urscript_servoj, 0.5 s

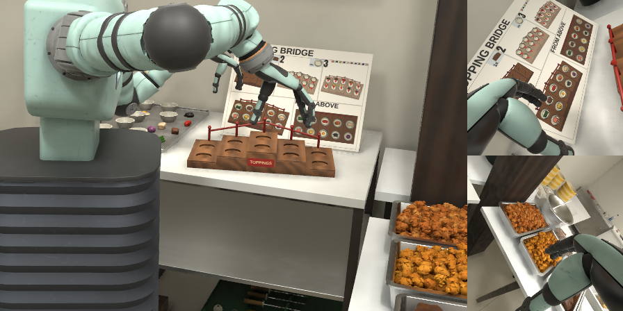R joints 82 84 -67 141 -142 92 -126, 389 -210 284, 0 0 -100, 100 0 0, 81, tips 13 -10 103, 18 89 104, 3 89 105. L joints 4 30 39 121 67 -124 54, 349 522 162, 0 -1 -100, -85 -53 0, 72, tips 13 3 104, 18 -82 105, 4 -82 105. Torso joints 325. Base. Camera 188 -1416 641, 9 94 -33, 100 -8 4
servoj([1.4258, 1.4623, -1.1691, 2.4649, -2.4857, 1.6082, -2.1980]) # right
rq_move(0) # right
set_thumb([0.013, -0.010, 0.103]) # right
set_index([0.018, 0.089, 0.104]) # right
set_middle([0.003, 0.089, 0.105]) # right
servoj([0.0630, 0.5203, 0.6723, 2.1049, 1.1724, -2.1564, 0.9444]) # left
rq_move(27) # left
set_thumb([0.013, 0.003, 0.104]) # left
set_index([0.018, -0.082, 0.105]) # left
set_middle([0.004, -0.082, 0.105]) # left
set_torso([0.325])
set_base([0.000, 0.000, 0.0000])

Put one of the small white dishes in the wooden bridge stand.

servoj([1.4254, 1.4613, -1.1701, 2.4639, -2.4868, 1.6084, -2.1982]) # right
servoj([-0.0380, 0.5589, 0.8637, 2.0348, 1.1511, -2.1075, 0.9229]) # left
set_base([0.000, 0.000, -0.0005])
